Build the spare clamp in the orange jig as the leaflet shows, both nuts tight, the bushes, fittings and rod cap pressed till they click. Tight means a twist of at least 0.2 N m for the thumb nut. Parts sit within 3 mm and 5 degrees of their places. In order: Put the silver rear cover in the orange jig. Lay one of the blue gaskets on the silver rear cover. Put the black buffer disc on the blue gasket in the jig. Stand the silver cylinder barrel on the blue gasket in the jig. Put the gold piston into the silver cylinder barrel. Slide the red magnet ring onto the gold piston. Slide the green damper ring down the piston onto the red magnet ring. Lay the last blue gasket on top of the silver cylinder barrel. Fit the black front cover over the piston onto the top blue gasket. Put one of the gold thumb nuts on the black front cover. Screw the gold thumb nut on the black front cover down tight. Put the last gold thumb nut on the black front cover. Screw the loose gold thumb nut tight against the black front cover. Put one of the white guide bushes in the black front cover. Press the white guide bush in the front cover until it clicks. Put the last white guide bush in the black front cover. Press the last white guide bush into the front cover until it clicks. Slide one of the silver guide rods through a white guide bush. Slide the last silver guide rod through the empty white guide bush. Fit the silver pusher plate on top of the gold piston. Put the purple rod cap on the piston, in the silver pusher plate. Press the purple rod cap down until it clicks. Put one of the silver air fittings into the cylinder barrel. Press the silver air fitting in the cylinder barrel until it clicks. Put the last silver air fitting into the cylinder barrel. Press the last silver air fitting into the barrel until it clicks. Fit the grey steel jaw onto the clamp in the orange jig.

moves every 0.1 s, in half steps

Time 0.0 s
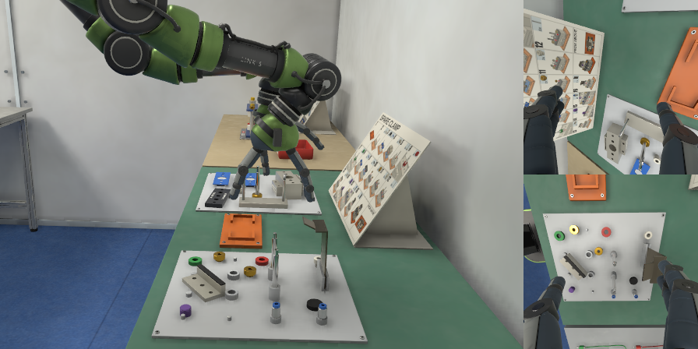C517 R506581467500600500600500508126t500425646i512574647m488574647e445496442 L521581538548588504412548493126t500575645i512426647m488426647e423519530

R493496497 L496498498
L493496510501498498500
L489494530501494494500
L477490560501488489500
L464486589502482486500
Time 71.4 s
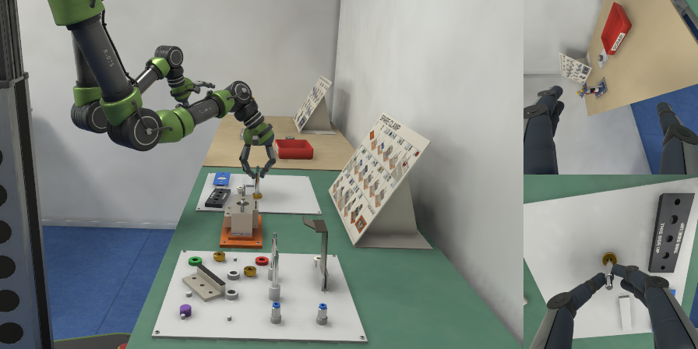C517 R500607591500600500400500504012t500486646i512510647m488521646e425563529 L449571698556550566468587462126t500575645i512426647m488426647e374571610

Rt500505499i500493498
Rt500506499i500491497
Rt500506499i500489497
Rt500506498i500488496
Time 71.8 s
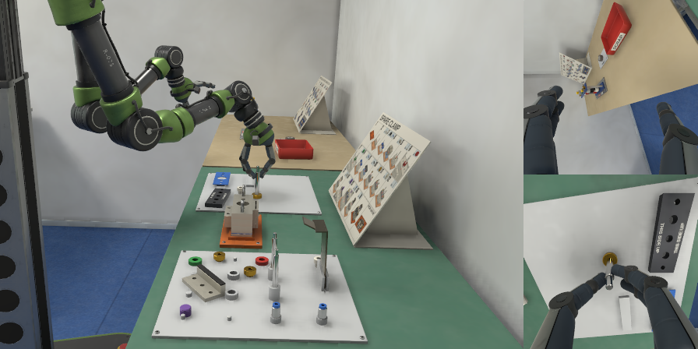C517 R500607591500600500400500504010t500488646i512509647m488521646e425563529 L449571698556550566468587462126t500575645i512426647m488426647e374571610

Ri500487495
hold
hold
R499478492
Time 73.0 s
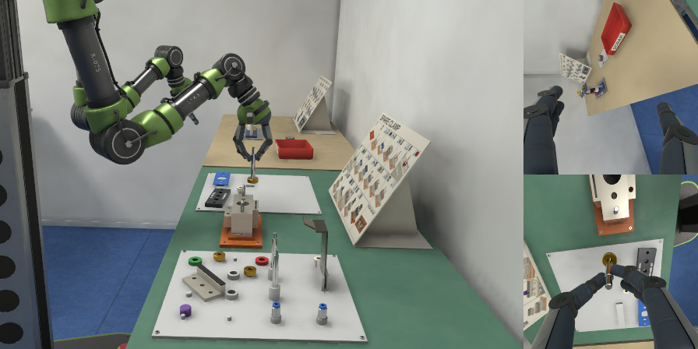C517 R496585562500600501400500504010t500487646i512508648m488521646e418568516 L449571698556550566468587462126t500575645i512426647m488426647e374571610

R477432364
R477438362
R477452362
R477494372
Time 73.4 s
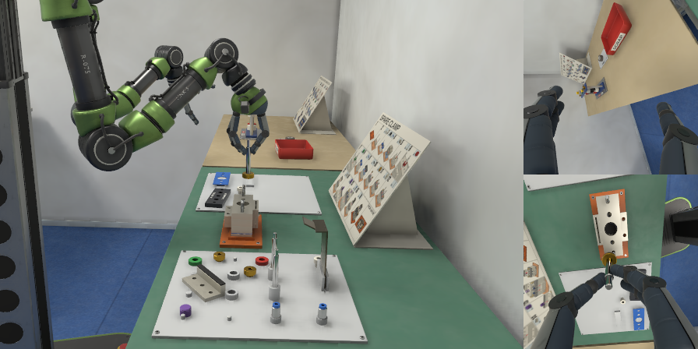C517 R493577543500600501400500504010t500487646i512508648m488521646e413570509 L449571698556550566468587462126t500575645i512426647m488426647e374571610

R480536390
R486564425
R492568459
R495550483
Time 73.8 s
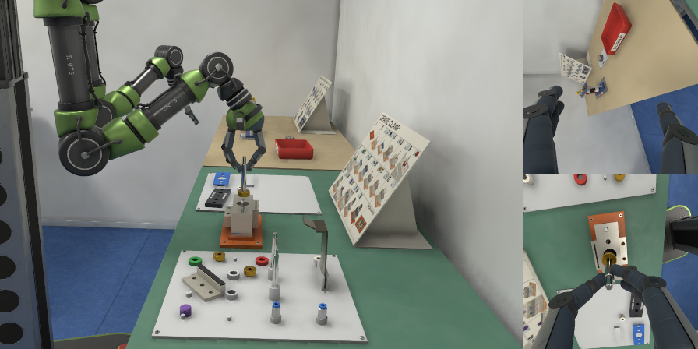C517 R491585529500600500400500504010t500487646i512508648m488521646e403571502 L449571697556550566468587462126t500575645i512426647m488426647e374571610

hold
hold
hold
hold
hold
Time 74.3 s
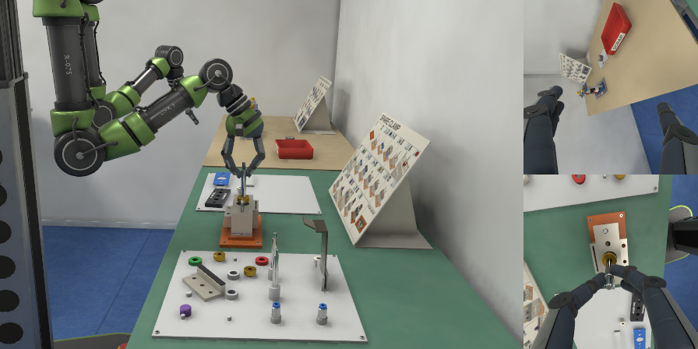C517 R491587529500600500400500504010t500487646i512508648m488521646e401571502 L449571698556550566468587462126t500575645i512426647m488426647e374571610

hold
hold
R498498500
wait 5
R500502500500500502500
R500508500
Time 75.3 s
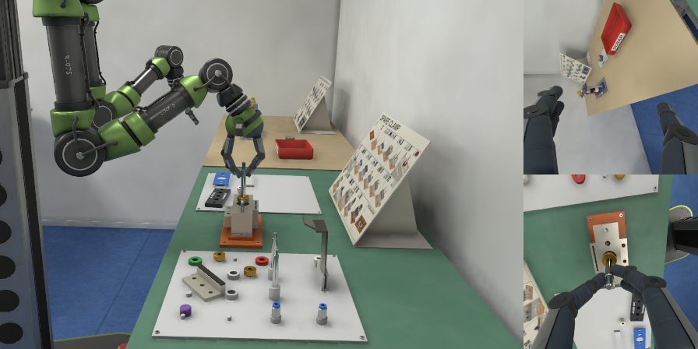C517 R490587529500600500400500504010t500487646i512508648m488521646e401571502 L449571698556550566468587462126t500575645i512426647m488426647e374571610

R500514500
R498520498
R498534498
R498548498
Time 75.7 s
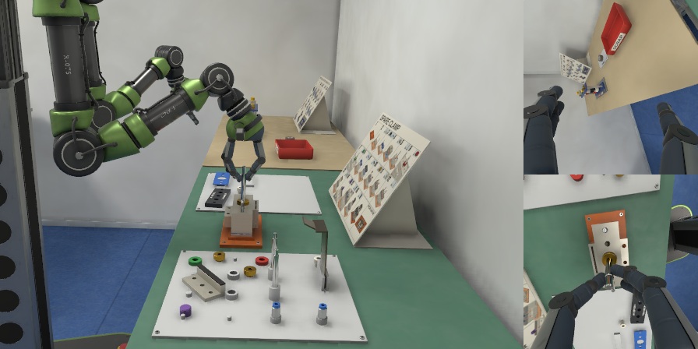C517 R491591529499600500400499504010t500487646i512508648m488521646e400571501 L449571698556550566468587462126t500575645i512426647m488426647e374571610

R498554498
R498550498500500500500
R498534498
hold
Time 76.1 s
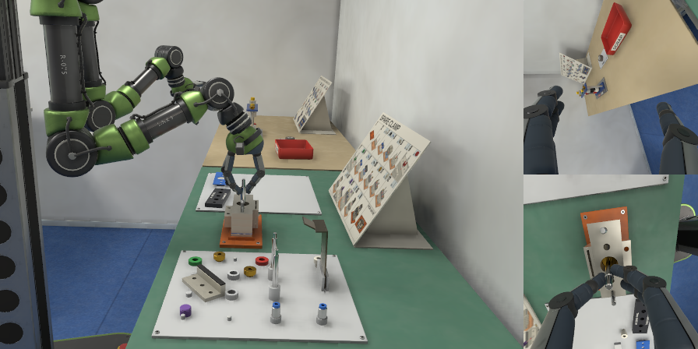C517 R491599529499600500400499504010t500487646i512508648m488521646e397571500 L449571698556550566468587462126t500575645i512426647m488426647e374571610

R498506498
hold
hold
hold
Rt500500499i500500499
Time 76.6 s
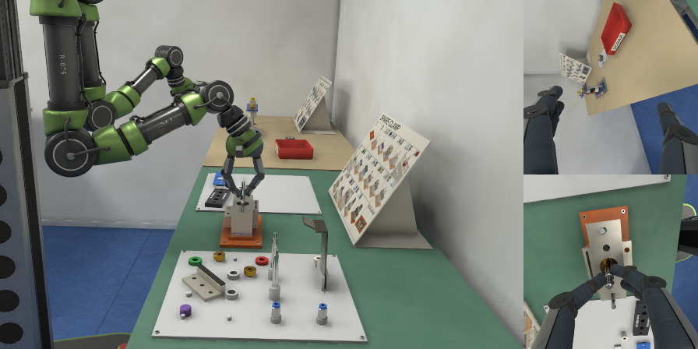C517 R490600529499600500400499504010t500487646i512508648m488521646e397571500 L449571698556550566468587462126t500575645i512426647m488426647e374571610

Rt500499500i500499500
Rt500499500i500501500m500502500
Rt500498500i500502500m500503500
Rt500497500i500504500m500505500
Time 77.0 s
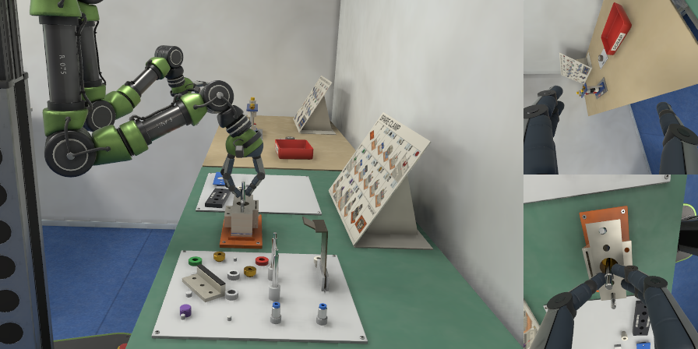C517 R490600529499600500400499504014t500485646i512510648m488522646e397571500 L449571698556550566468587462126t500575645i512426647m488426647e374571610

Rt500496500m500503500
Rt500496500i500505500m500499500
Ri500506499m500496500
Rt500499499i500504499m500494500
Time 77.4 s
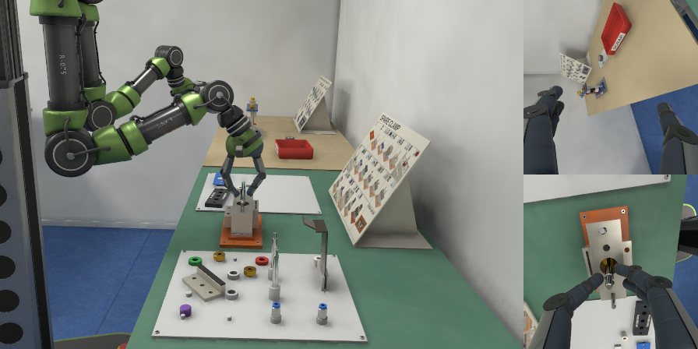C517 R491600529499600500400499504021t500481646i512515648m488523646e397571500 L449571698556550566468587462126t500575645i512426647m488426647e374571610

Rm500494500
R498490500t500501499
R498474500
R498458500
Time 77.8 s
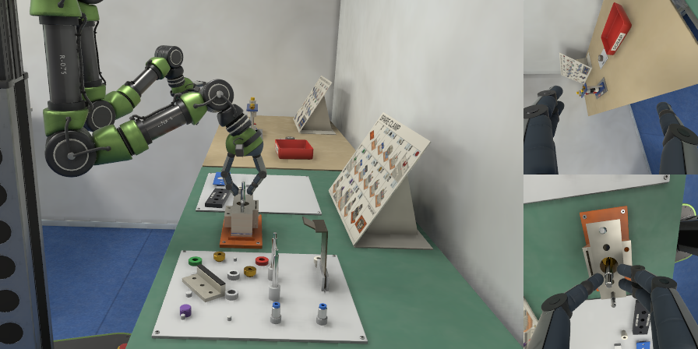C517 R490599529499600500400499504019t500481645i512517647m488518646e397571500 L449571698556550566468587462126t500575645i512426647m488426647e374571610

R498446498500500498500
R498446498
R500450498
R500464498
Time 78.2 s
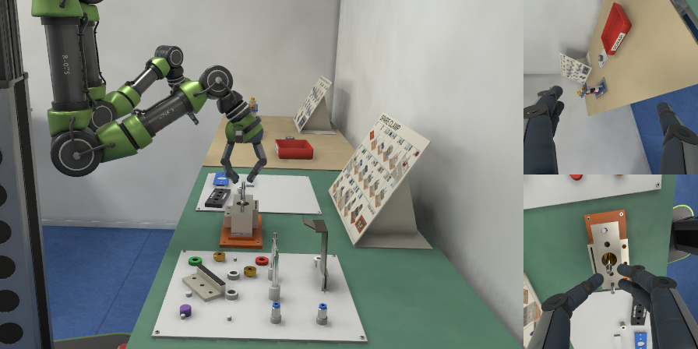C517 R490590529500600500400500504019t500481645i512517647m488517646e400571501 L449571698556550566468587462126t500575645i512426647m488426647e374571610

R498478498
hold
hold
hold
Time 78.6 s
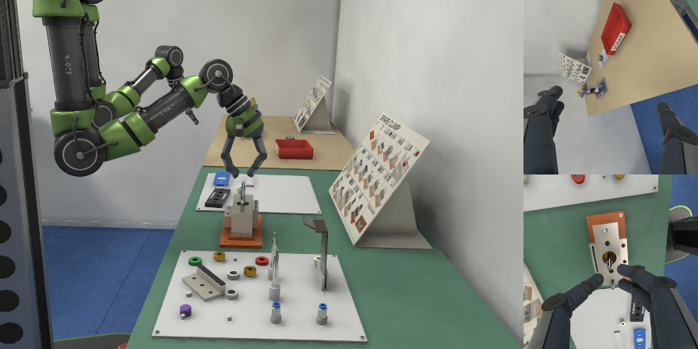C517 R490588529500600500400500504019t500481645i512517647m488517646e401571502 L449571698556550566468587462126t500575645i512426647m488426647e374571610

hold
R506504477500508500500t500491500i500509500m500509500
R511508451500514500500
R520514419500524500500
R526518396500530498500m500504500
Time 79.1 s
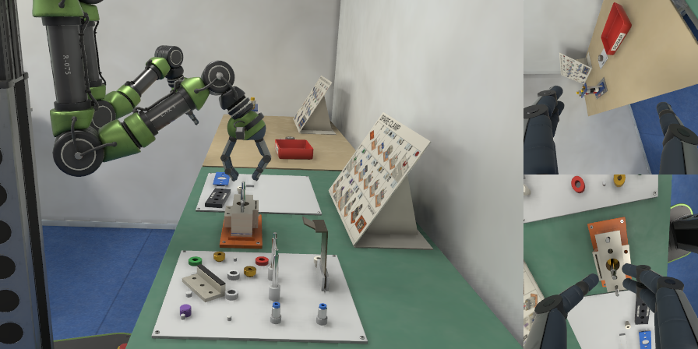C517 R492589523499600500401499510034t500474645i512525647m488525646e401571501 L449571698556550566468587462126t500575645i512426647m488426647e374571610

R529520381500534498500
R530524375500536498500
R530528375500538500500
R530534377498538500500
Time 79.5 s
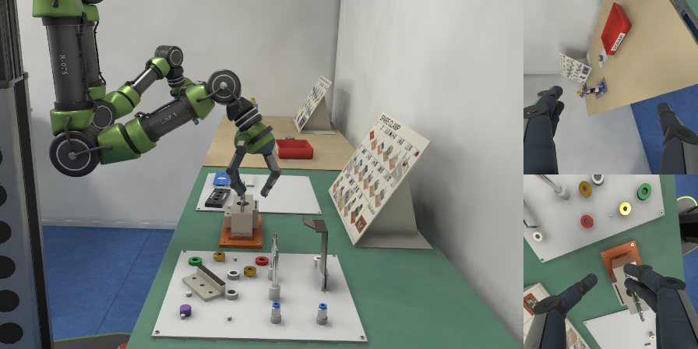C517 R497593504500600501404500530037t500473645i512526647m488526647e401571501 L449571698556550566468587462126t500575645i512426647m488426647e374571610

R529548383498536500500
R525566394498532498500
R519586415498524498500
R513598439498518498500
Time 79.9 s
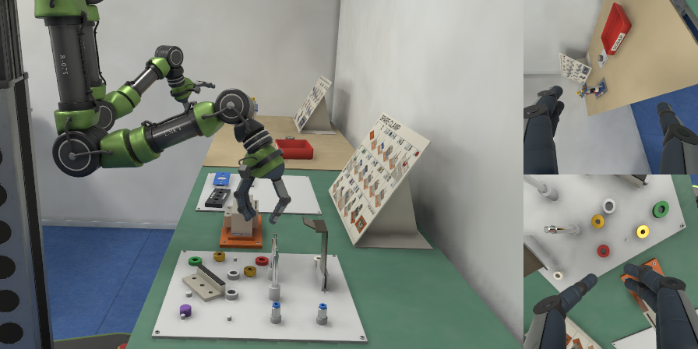C517 R502602486500600501412499547037t500472645i512526647m488526647e404571501 L449571698556550566468587462126t500575645i512426647m488426647e374571610

R507592462
R503576481
R499548492
R498524498
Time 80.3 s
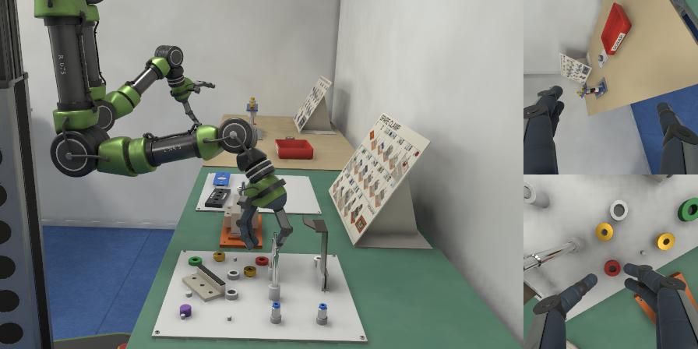C517 R503615481500600500414500550037t500473645i512526647m488526647e403571501 L449571697556550566468587462126t500575645i512426647m488426647e374571610

hold
hold
hold
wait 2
R498514500
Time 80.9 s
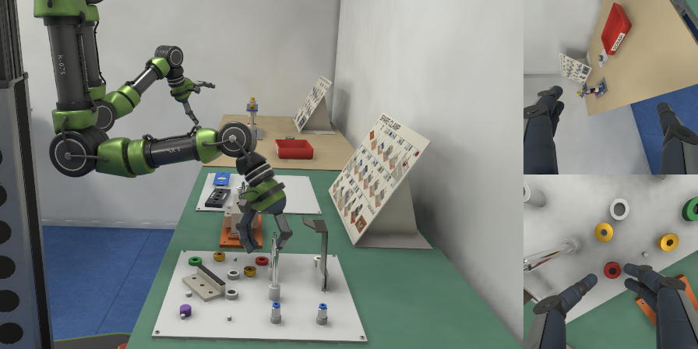C517 R503616481500600500414500550037t500473645i512526647m488526647e403571501 L449571698556550566468587462126t500575645i512426647m488426647e374571610

R496528503
R496534503
R496530501
R498520500
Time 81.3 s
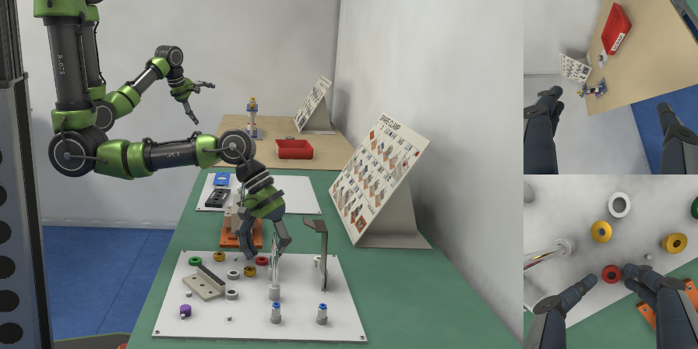C517 R503621482500600500414500550037t500473645i512526647m488526647e402571501 L449571698556550566468587462126t500575645i512426647m488426647e374571610

hold
R498504500
hold
hold
Rt500504500i500495500m500496500
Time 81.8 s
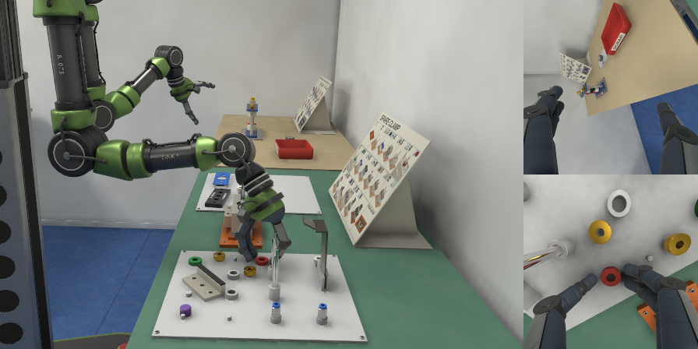C517 R503622482500600500414500550037t500473645i512526646m488526646e402571501 L449571698556550566468587462126t500575645i512426647m488426647e374571610

hold
Rt500504500m500496500
Rt500504500i500495500m500496500
Rt500504500i500495500m500496500
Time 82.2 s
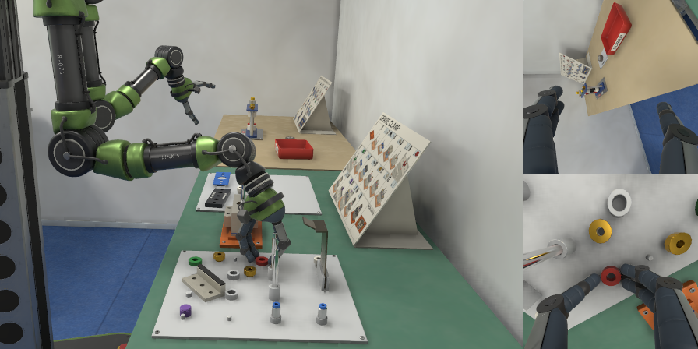C517 R503622482500600500414500550028t500477645i512521646m488522646e402571501 L449571698556550566468587462126t500575645i512426647m488426647e374571610

Rt500504500m500496500
Rt500504500i500496500m500496500
Rt500504500i500495500m500496500
Rt500499500i500501500m500496500
R498504498t500501500i500499500m500499500
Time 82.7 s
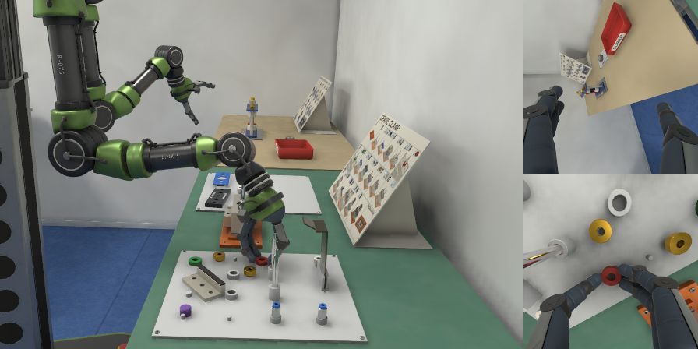C517 R503622482500600500414501550022t500479646i512519647m488518647e402571501 L449571698556550566468587462126t500575645i512426647m488426647e374571610

Rt500505498i500497499m500498499
Rt500509497i500494498m500496498
R498492498t500509497m500495498
R498472498i500494498m500494498
R497440505i500494498
